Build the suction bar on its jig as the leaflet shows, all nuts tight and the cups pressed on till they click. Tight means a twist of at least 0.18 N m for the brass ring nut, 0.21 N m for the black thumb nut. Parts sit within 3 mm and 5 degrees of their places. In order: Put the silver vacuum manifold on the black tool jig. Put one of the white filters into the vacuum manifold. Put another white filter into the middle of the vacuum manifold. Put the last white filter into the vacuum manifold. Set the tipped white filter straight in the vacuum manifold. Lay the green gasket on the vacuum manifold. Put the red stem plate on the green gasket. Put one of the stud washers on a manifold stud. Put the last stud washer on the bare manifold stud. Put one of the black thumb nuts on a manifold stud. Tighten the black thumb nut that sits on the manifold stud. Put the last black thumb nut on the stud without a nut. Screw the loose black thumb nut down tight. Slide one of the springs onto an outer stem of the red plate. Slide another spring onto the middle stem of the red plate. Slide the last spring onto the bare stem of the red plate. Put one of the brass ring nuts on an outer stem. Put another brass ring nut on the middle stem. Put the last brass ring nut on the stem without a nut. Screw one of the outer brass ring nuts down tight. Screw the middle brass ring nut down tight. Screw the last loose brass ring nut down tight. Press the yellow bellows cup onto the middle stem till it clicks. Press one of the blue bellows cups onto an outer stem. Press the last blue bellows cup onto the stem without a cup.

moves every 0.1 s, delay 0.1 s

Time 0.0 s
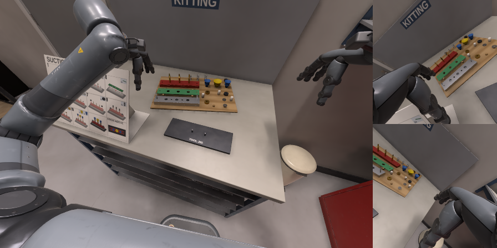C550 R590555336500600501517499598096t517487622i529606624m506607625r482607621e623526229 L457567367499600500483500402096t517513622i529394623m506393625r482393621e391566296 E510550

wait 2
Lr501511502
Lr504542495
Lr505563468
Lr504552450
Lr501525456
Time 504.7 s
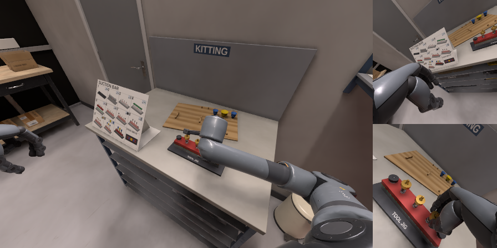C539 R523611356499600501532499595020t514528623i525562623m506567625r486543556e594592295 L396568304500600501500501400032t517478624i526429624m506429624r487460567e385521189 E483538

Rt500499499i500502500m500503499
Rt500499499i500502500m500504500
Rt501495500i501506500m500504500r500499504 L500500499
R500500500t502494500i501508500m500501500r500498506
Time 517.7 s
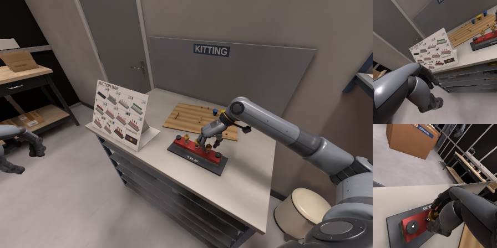C539 R523611356499600501402499481032t516522624i526571625m506571625r487540567e603575295 L396568304500600501500501400032t517478624i526429624m506429624r487460567e385521189 E483538

R500500498500498500500
R501499499t500503500i500497500m500497500
Rt500509500i499492500m500492500
Rt501504499i500498499m500498499
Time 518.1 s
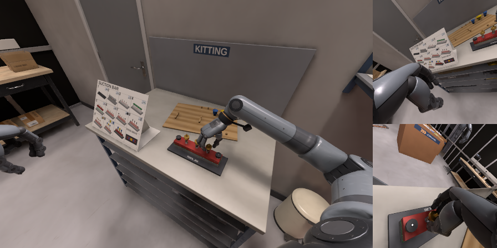C539 R523611356499600501402499480029t517524624i526570625m506570625r487540567e603576296 L396568304500600501500501400032t517478624i526429624m506429624r487460567e385521190 E483538

Rt502517495i499492498m500492497r500500498
Rt501508498i500495499m500496499r500500499
Rt502522493i499487497m500489497r500500498
Rt504534485i498481493m500483493r500500497
Rt505538482i498479492m500482491
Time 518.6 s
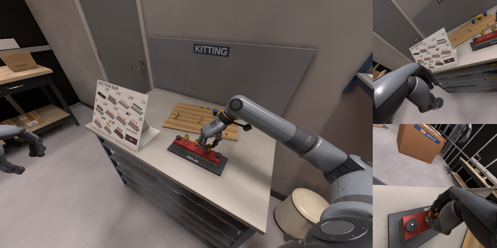C539 R523611356499600501402499480018t517529623i525565624m506564624r487540565e602576296 L396568304500600501500501400032t517478624i526429624m506429624r487460567e385521190 E483538

R500500500500504499500t505538482m500482492r500500497
R499500500500523499500t506538482r500500497
R499500500500544500500
R499500500500553500500m500483492r500500497e522489471
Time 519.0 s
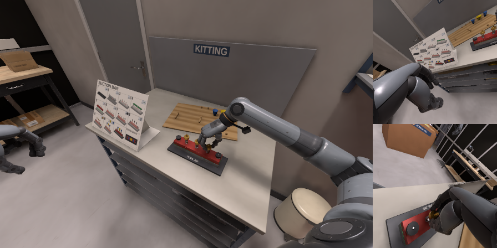C539 R523612356500600500400500503017t513530623i525564624m506564624r487540561e605575294 L396568304500600501500501400032t517478624i526429624m506429624r487460567e385521190 E483538

R499500500500550500500t511535484i499483494m500483492e512506476
R499499501501533501500t515533486i499485495m500483492r500501498
Rt517530488i499486495m500486494r500501498
R499499500501503500500t519529489i499487496m500488495
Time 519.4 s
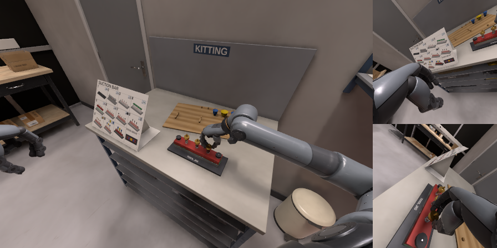C539 R523611356499600500418499557015t506531622i525563624m506562623r487541558e611575284 L396568304500600501500501400032t517478624i526429624m506429624r487460567e385521189 E483538

Rt519528490m500489495r500501499
Rt518527490i499487496m500490495r500502499
Rt514525491i499485495m500496498
R497500497499503500500t512523492m500500501
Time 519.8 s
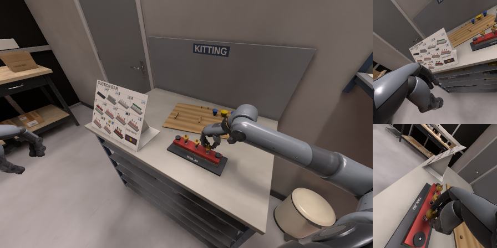C539 R523611356499600501419499558013t514531623i525566625m506555620r486543556e610575283 L395568304500600501500501400032t517478624i526429624m506429624r487460567e384521189 E483538

R496501496499520500500t511524491 L498500498
R495501497499538500500e495515498
R495500498500532500500
R496500499501514500500
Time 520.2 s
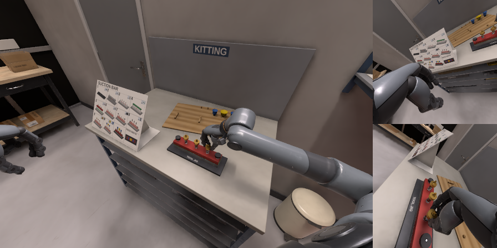C539 R523612356499600500443500583015t515530623i525565625m506559623r486543556e610578283 L395568304500600501500501400032t517478624i526429624m506429624r487460567e384521190 E483538

Rm500497498
R496500499500501500500
hold
R495499499500502500500t512526490i498484494m500496498
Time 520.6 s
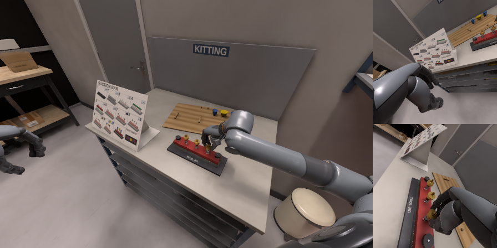C539 R523612356500600501449499586015t514530623i525565625m506559622r486543556e609579283 L395568304500600501500501400032t517478624i526429624m506429624r487460567e384521189 E483538

R495500499499519500500
R495500499499539500500t513527489i498483494
R496499500500534500500t514528489m500495498
R493498499501515501500t507527489i499485495m500494497
